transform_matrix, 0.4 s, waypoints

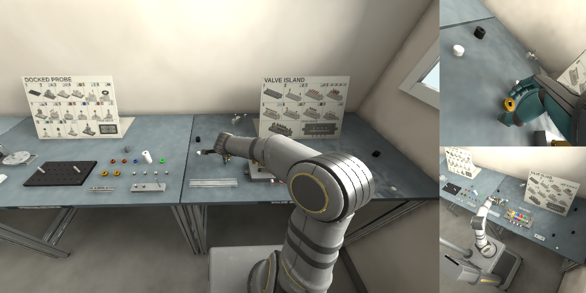R 500 110 14, 0 -1 -100, 96 -27 1, 39, tips 13 13 104, 18 65 105, 4 65 105. Base. Camera 22 156 552, 72 -2 -69, -3 -100 0
matrix: 0.267 0.964 0.005 0.500 0.964 -0.267 -0.007 0.110 -0.005 0.006 -1.000 0.014; gripper: 0.039; thumb: 0.013 0.013 0.104; index: 0.018 0.065 0.105; middle: 0.004 0.065 0.105
base: 0.000 0.000 0.000

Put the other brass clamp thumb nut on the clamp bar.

matrix: 0.267 0.964 0.005 0.500 0.964 -0.267 -0.007 0.110 -0.005 0.007 -1.000 0.014; gripper: 0.029; thumb: 0.013 0.018 0.104; index: 0.018 0.059 0.105; middle: 0.004 0.060 0.105
